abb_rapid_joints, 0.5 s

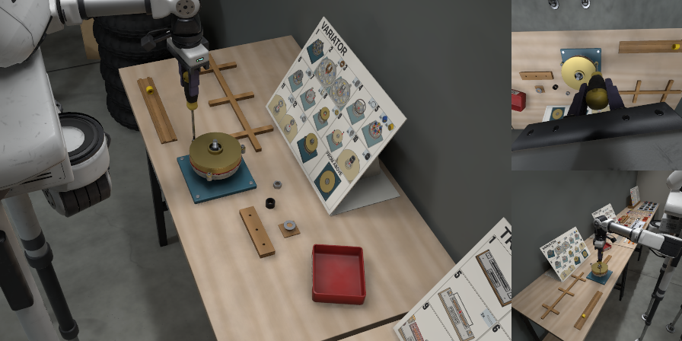R joints -106 110 76 118 66 92 -26, 532 276 1085, -1 0 -100, -20 98 0, 31. Torso joints 669. Base. Camera 248 -831 1982, 26 64 -72, 93 -36 3
MoveAbsJ [-106.5,110.1,76.4,117.6,65.9,92.5,-25.7], vmax, fine, tool0;
g_MoveTo 30.9;
Set_torso [669.0];
Set_base [0.0,0.0,0.0];

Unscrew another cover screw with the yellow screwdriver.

MoveAbsJ [-106.4,110.2,76.6,118.0,65.7,91.8,-93.8], vmax, fine, tool0;
g_MoveTo 0.3;
